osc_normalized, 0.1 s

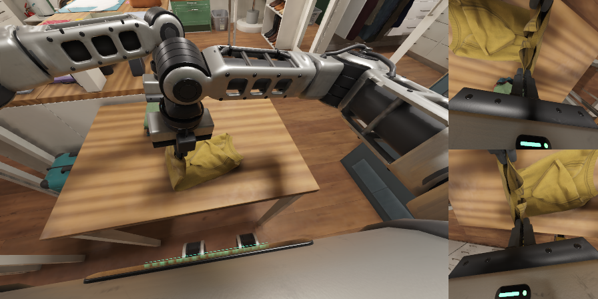R 330 66 963, 11 24 -97, 23 -95 -21, 4. L 442 92 961, -15 18 -97, -20 96 21, 4. Base. Head -8 55. Camera 112 -10 1266, 57 -8 -82, -14 -99 0

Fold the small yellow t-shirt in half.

[-0.013, 0.001, -0.001, 0.000, 0.000, 0.000, 0.88, -0.012, 0.007, -0.001, 0.000, 0.000, 0.000, 1.00, 0.007, 0.000, -0.002, 0.000, 0.000]
